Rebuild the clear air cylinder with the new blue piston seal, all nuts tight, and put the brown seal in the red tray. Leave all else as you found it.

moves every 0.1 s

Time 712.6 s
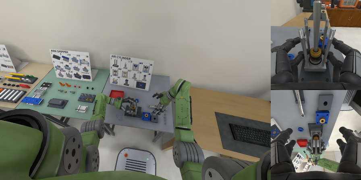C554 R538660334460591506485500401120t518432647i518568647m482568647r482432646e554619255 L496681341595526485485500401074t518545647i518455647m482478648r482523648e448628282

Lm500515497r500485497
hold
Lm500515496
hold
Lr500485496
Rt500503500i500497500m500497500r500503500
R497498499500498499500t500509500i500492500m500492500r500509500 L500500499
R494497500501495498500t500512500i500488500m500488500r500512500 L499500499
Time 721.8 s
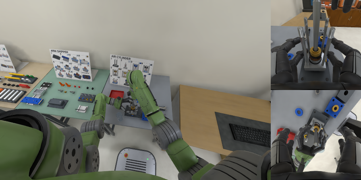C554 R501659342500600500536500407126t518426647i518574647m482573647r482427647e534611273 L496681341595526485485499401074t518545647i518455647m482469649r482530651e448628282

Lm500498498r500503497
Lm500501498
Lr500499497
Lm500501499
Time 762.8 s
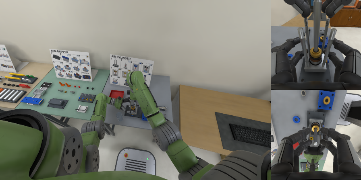C554 R501660340500600499501499400022t518481647i518519646m482519646r482481646e534613272 L497681341595526485485500401075t518545647i518455647m482470647r482529647e449630282

R500499504501466500500
R499500504500461500500
R498499505500458500500
R497499505501456500500
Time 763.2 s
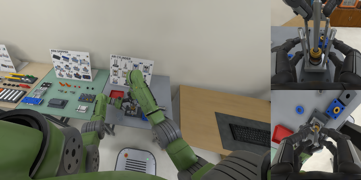C554 R501660343500600499552499414022t518481647i518519646m482519646r482481646e533610274 L497681341595526485485500401075t518545647i518455647m482470647r482529647e449630282

R496499504501458500500
R496499502500462501500
R497499501500468501500
R498499501500475500500
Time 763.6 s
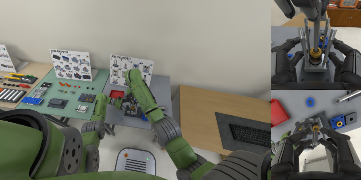C554 R499660344500600500589500454022t518481647i518519646m482519646r482481646e532607275 L497681341595526485485500401075t518545647i518455647m482470647r482529647e449630282

R498499500501484500500
R499499499501493500500
R501500498500498500500
hold
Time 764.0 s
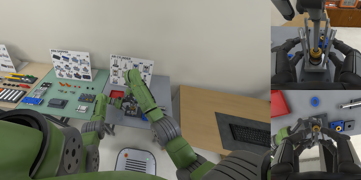C554 R498660345500600500595500468022t518481647i518519646m482519646r482481646e532606276 L497681341595526485485500401075t518545647i518455647m482470647r482529647e449630282

hold
Lm500509500r500492500
hold
hold
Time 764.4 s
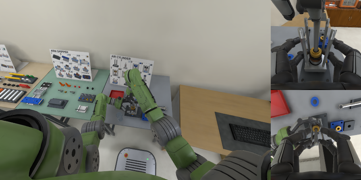C554 R498660345500600500595500468022t518481647i518519646m482519646r482481646e532606276 L497681341595526485485500401075t518545647i518455647m482477647r482524647e449630282

hold
Lm500504499r500495499
Lm500505498r500493498
Lm500507498r500491498
Lm500508497r500490497
Lm500509497r500489497
Lm500510497r500488497
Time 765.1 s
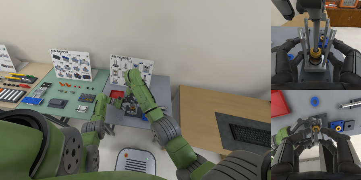C554 R498660345500600500595500468022t518481647i518519646m482519646r482481646e532606276 L497681341595526485485500401075t518545647i518455647m482478647r482522647e449630282

hold
hold
hold
Rt500505500i500496500m500496500r500505500
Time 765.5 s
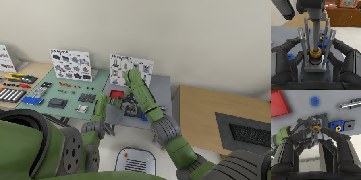C554 R498660345500600500595500468022t518481647i518519646m482519646r482481646e532606276 L497681341595526485485499401075t518545647i518455647m482478647r482522647e449630282

L501499498
R502499499t500505500i500495500m500496500 L501498498
Rt500505500i500495500m500495500r500505500
Ri500495500r500505500
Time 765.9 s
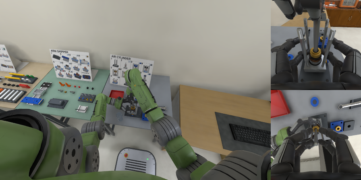C554 R498659345500600500595500468011t518487647i518514646m482515646r482486647e532606276 L497681340595526485485499401075t518545647i518455647m482478647r482522647e449630281

Rt500501500i500499500m500499500r500501500
Rt500507496i500489495m500489495r500511495
Rt500515492i500479489m500477489r500522488
Rt500520489i500472484m500470483r500530483
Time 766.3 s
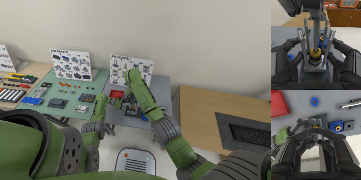C554 R498660345500600500595500468000t518494644i518506643m482512646r482489646e532606276 L497681340595526485485500401075t518545647i518455647m482478647r482522647e449630281

Rt500519489i500473483m500466479r500534479
Rt500519489i500473483m500466479r500534479
Rt500518489i500474483m500467479r500533479
R502499498500510500500t500517490i500476485m500468481r500532481
R504499496500529500500i500477485m500469481r500531481
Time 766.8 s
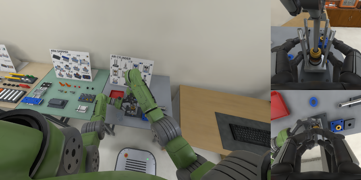C554 R499660344500600500593500463000t518495644i518504643m482511645r482490645e532606275 L497681341595526485485500401075t518545647i518455647m482478647r482522647e449630281

R506499495500543500500t500516491i500477486m500470482r500530482
R507499494500548500500
R506499493500549500500i500478486
R504499492500549500500m500471483r500530483
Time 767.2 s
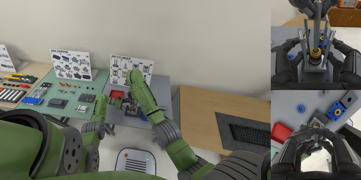C554 R501660342500600500544500410000t518494644i518504643m482511645r482490645e534610274 L497681340595526485485500401075t518545647i518455647m482477647r482522647e449630281

R503499491500549500500i500478487
R502499491500548500500r500529483
R500499491500548500500
R499499492500549500500t500515491 L501498499
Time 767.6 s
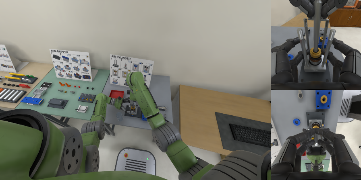C554 R501660339500600500477500403000t518495644i518504643m482511645r482489645e534615272 L497681341595526485485500401075t518545647i518455647m482477647r482522647e449630281

R498499492500549500500
R497499493500549500500
R496499493500549500500
R495499494499548500500
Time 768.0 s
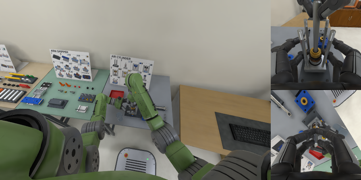C554 R499660337500600500419500441000t518494644i518504643m482511645r482489645e534619271 L497680341595526485485500401075t518545647i518455647m482477647r482522647e449630281

R494499495499548501500e497504502
R494499497500549501500e497500501
R495500497500539500500
R498499498500520500500
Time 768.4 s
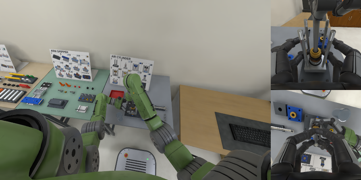C554 R497660336500600500400500493000t518494644i518504643m482511645r482489645e533620271 L497680341595526485485500401075t518545647i518455647m482477647r482522647e449630281

hold
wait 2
Rt500513493i500481489m500474485r500527485
Rt500503498i500494496m500487493r500513493
Rt500491502i500509502m500502500r500497500
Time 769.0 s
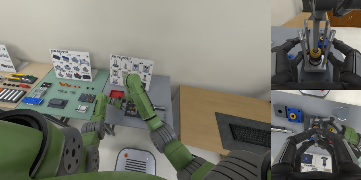C554 R497660336500600500400500498000t518494644i518505643m482511645r482489645e532620271 L497680341595526485485499401075t518545647i518455647m482477647r482522647e449630281

Rt500487503i500515504m500508501r500491501
Rm500509502r500491502
Rm500508501r500492501
Rm500503500r500497500
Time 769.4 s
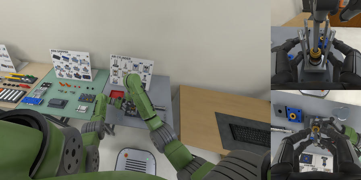C554 R497660336500600500400500498019t518482646i518518646m482518647r482481647e532620271 L497681341595526485485499401075t518545647i518455647m482477647r482522647e449630281

Ri500501500
Rm500499500r500501500
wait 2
R504499499500480500500
R507498500500461500500
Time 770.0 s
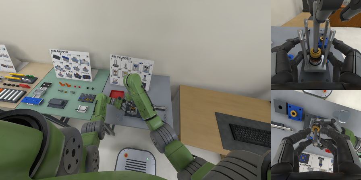C554 R498659336500600499402500480022t518481647i518519647m482520647r482480647e533619271 L497681341595526485485500401075t518545647i518455647m482477647r482522647e449630281

R508498501500452500500
R508498502501451500500
R507500503500450500500
R506500504500450500500
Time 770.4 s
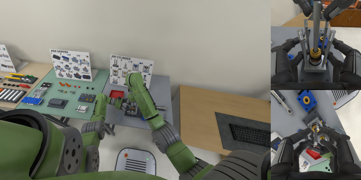C554 R500659338500600499439500421022t518481647i518519647m482519647r482480647e534616271 L497680341595526485485500401075t518545647i518455647m482477647r482522647e449630281

R504499506500451500500
R503499506501451500500
R502499506501451500500
R501499505500451500500
